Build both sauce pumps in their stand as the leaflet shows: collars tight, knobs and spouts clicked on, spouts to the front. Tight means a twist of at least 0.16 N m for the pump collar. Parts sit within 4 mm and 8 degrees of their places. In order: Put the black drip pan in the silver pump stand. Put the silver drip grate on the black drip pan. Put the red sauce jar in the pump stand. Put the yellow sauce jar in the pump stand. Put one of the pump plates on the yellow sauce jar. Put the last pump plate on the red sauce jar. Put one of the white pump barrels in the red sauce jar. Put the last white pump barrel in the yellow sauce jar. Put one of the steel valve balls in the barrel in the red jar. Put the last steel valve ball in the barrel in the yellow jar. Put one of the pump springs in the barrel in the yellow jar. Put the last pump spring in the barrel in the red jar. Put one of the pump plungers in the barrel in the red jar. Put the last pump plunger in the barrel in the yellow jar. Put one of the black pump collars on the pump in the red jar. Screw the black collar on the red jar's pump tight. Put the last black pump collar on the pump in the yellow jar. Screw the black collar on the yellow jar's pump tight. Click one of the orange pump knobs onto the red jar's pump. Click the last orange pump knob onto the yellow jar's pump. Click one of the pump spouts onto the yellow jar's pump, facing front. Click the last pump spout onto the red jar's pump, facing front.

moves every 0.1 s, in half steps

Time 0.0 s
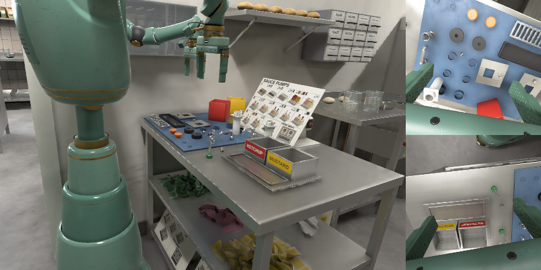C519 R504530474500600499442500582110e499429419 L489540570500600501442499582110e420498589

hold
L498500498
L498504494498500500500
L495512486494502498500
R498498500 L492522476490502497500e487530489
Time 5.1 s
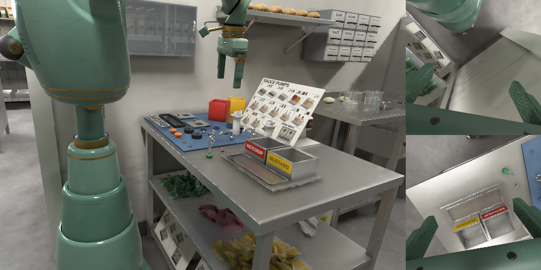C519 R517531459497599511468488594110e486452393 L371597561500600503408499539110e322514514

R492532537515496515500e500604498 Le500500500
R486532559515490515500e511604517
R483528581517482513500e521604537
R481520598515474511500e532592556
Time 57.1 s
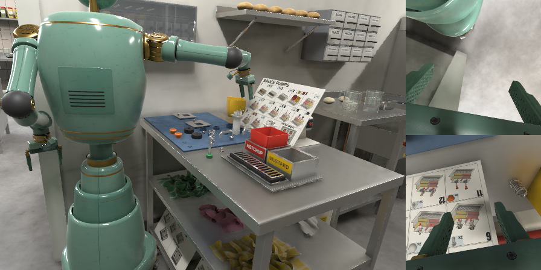C519 R562572628525596512452501588060e528514549 L324645534497600501423499436110e346557472

R487502611511530479500
R489502609511530479500
R489504611509530479500
R489506609507530480500
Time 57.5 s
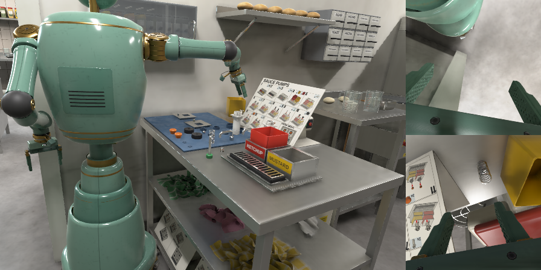C519 R560573651541591511473501596060e525508571 L324645534497600501423499436110e346557472

R491504607507530480500e443484632
R493502599505528480500e426492627
R493498575505520484500
R495500546503512490500
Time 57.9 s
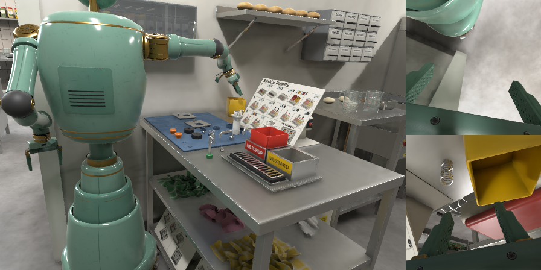C519 R558574668552585505490500600060e511507597 L324645534498600501423499436110e346557472

R501500520502506494500
R501498508
hold
hold
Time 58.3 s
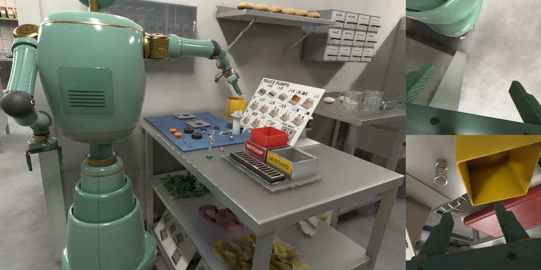C519 R558573670554584504492500600060e508508601 L324645534497600501423499436110e346557472

R500506498500500500493
R500516498500500500473
R500528498500498500500
R500538496500498500497
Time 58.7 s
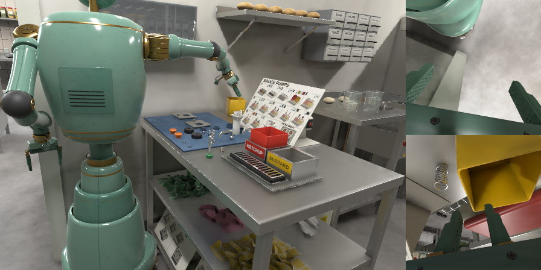C519 R558578670554584505491500600030e508509601 L324645534497600501423499436110e346557472

R500540496
R500540498
R500538498
R500534498
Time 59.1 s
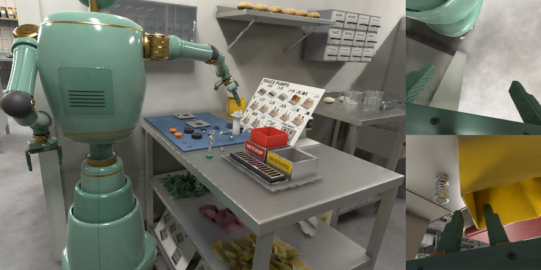C519 R558586669554584505491500600030e506514602 L324645534497600501423499436110e346557472

R500526498
R500516500
hold
hold
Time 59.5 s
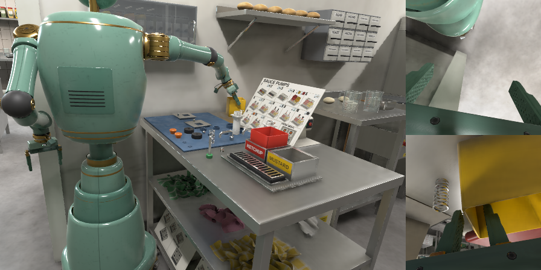C519 R558589669554584505491500600030e505516603 L324645534497600501423499436110e346557472

hold
R500498498500500500470
hold
hold
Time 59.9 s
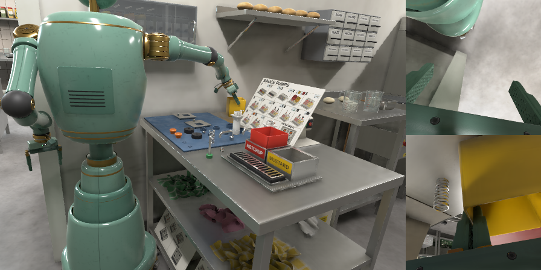C519 R558589669554584505491500600002e505516603 L324645534497600501423499436110e346557472

R500500500
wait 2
R500484500
R498464498
R495434492
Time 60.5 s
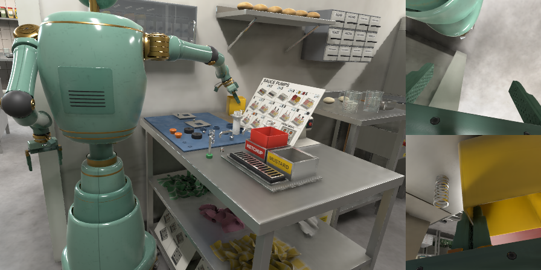C519 R558586669554584505491500600002e506514602 L324645534497600501423498436110e346557472

R489416481
R475420452500508500500e550446436
R463436422500514500500
R463450404500518500500
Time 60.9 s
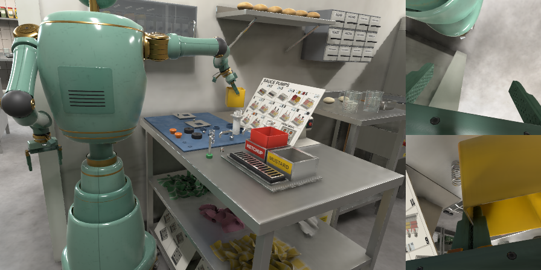C519 R553571660554584503495500600002e517504589 L324645534497600501423499436110e346557472

R469454398500518502500
R477454395498518502500
R483454391498518500500
R493456390498518500500
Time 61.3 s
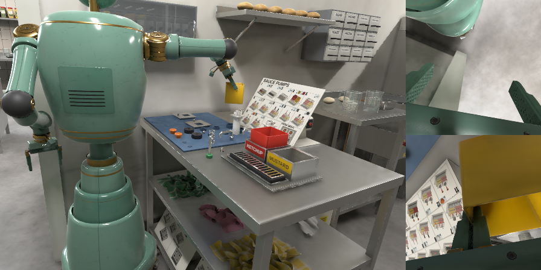C519 R548561639554584497507500600002e525507569 L324645534497600501423499436110e346557472

R499456390498518500500e516542411
R507456389498518500500e508548415
R513456391498518500500e504536416
R521458394500518500500e501508422
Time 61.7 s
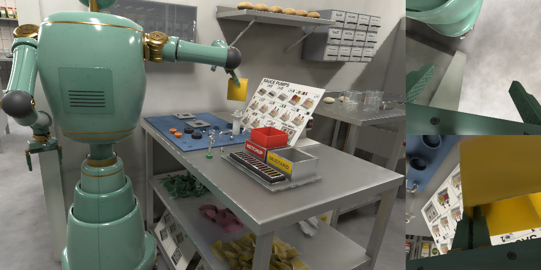C519 R549552616553584490519500598002e528516550 L324645534497600501423498436110e346557472

R523464402498516500500e499490424
R519470427498512500500e498480444
R513480455498508498500e497480462 Le500500498
R507490480e499486482
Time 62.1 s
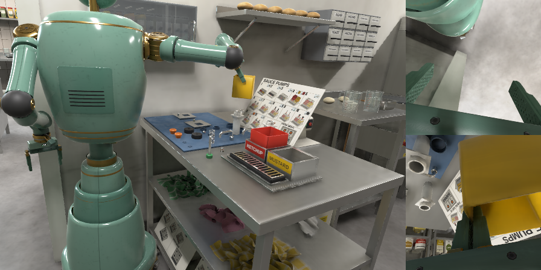C519 R553546600552584485527500596002e527513538 L324645534497600501423499436110e346557472

R504496494500502500500
R500496498
R500498498
hold
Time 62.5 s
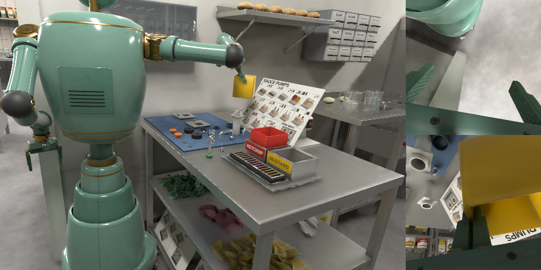C519 R553546599552584485528500596002e527512537 L324645534497600501423499436110e346557472

B500500494
B500500483
B499499470
B499499458
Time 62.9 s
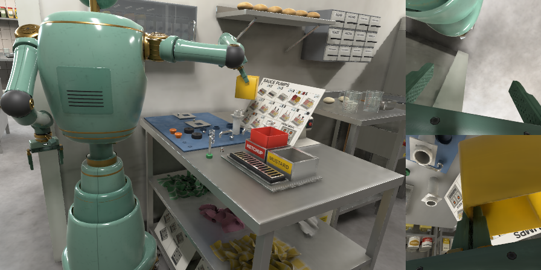C519 R556546594551584483531501595002e528512531 L325645536497600501421499439110e344557474

B499499447
B499499438
B498499430
B498499425
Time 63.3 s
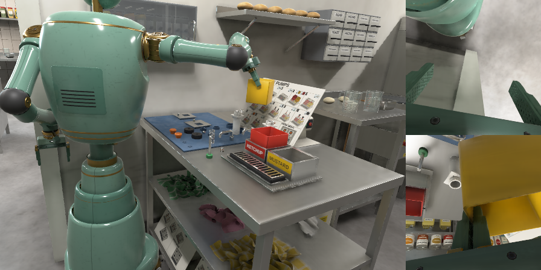C519 R566546562547584474548501588002e527512506 L328645548498600501411498455110e336557483

B498499421
B499498420
B499498422
B498499425
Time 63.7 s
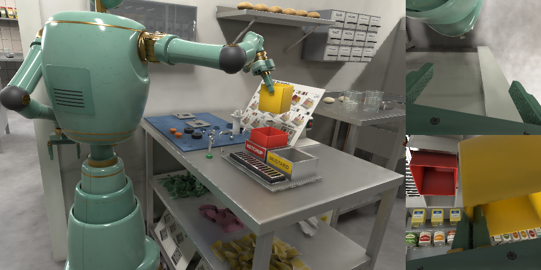C519 R571546520540584464567500574002e520512475 L336645562498600502403498476110e328557496

B498499430
B499499438
B499499448
B499499459
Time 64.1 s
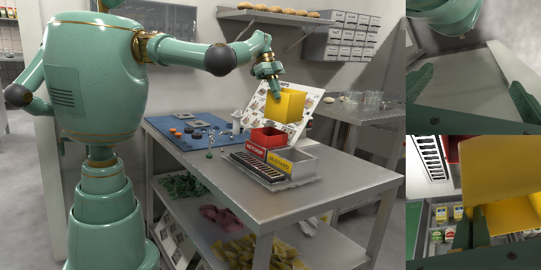C519 R567546490533584458578500562002e509512452 L343645570498600502400499493110e324557508

B499499470
B500500483
hold
hold
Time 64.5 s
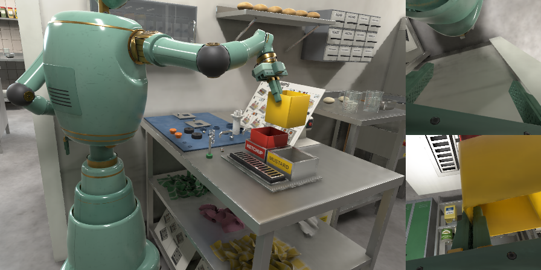C519 R564546477530584455583500556002e504512446 L347645573499600502400499500110e324557512

hold
hold
R510502495500502500500
R524508492500506500500e506490506
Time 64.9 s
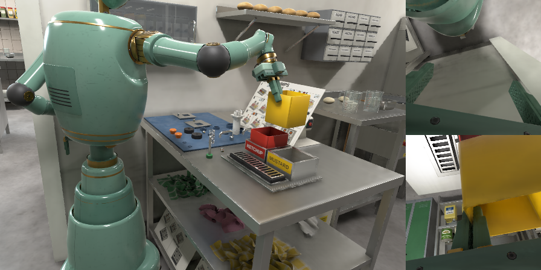C519 R565546477530584455583501556002e505512446 L347645573499600502400499500110e324557512

R543522487500512498500e515482513
R557538484500516498500
R553554484500512498500
R539562489
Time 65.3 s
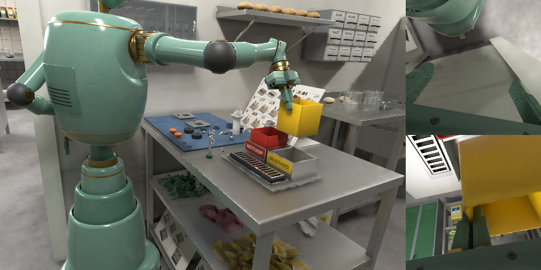C519 R575554474525584452588501547002e509510450 L347645573499600502400499500110e324557512

R520554495
R506538498502500498500
R500518500
hold
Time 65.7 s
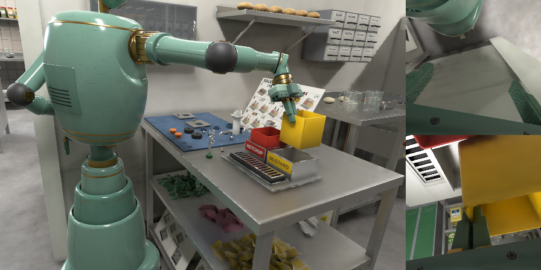C519 R578562473525584452588500547002e510510451 L347645573499600502400499500110e324557512

hold
R494500494
R487504487
R476510476
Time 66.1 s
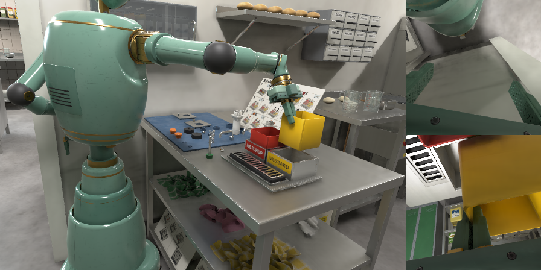C519 R577563471526584452588500547002e509511450 L347645573499600502400499500110e324557512

R470514468e470510470
R470516466e468512470
R474514470
R483516479
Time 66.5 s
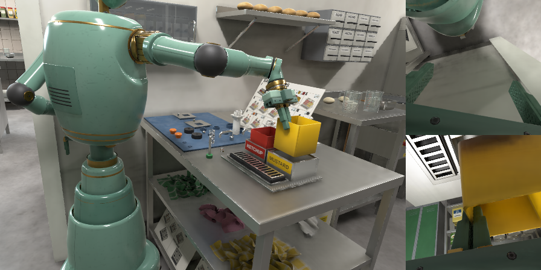C519 R571566465526584452588500547002e503512444 L347645573499600502400499500110e324557512

R489518491
R496516496
R500514500
R500508500
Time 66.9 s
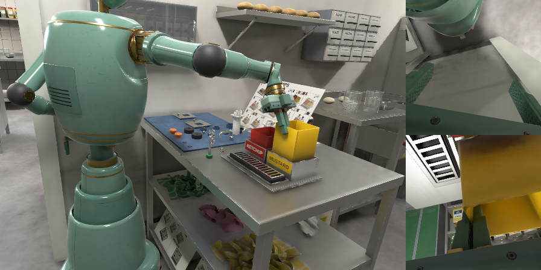C519 R570571464525584452588500547002e502512443 L347645573499600502400499500110e324557512

R498502500500500500500
R498498500
hold
R500498502
R500506502
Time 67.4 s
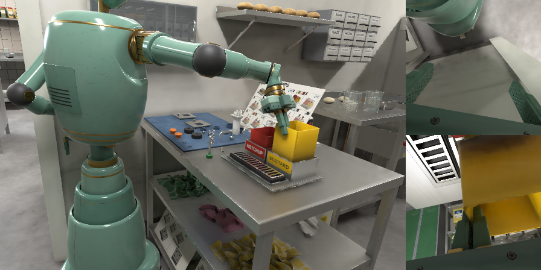C519 R570571464525584452588500547002e502512444 L347645573499600502400499500110e324557512

R498518502
R498534502
R500548502e511508507
R500550502e511508507
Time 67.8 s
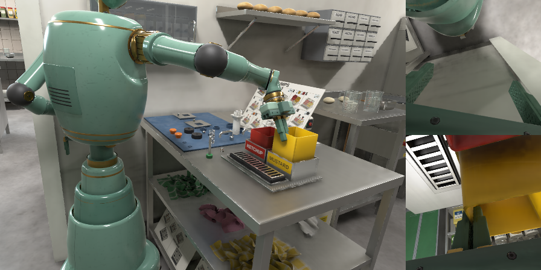C519 R570576464525584452588500547002e503513445 L347645573499600502400499500110e324557512

R498544502e511506507
R496532502e508502505
R498520502e506502504
Re504502502
